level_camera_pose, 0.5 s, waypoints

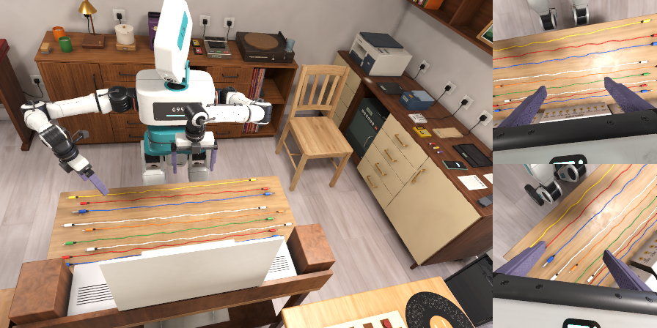R -441 981 753, 30 95 4, 76 -21 -61, 128. L -68 866 788, 0 100 0, 97 0 23, 128. Base. Camera 1151, 11 71 69, 99 -16 0
R390745438530595504576479439128 L483717447500600500597500523128 B500500500

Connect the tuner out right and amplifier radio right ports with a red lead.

R404750429503600495577494436128 L483716447
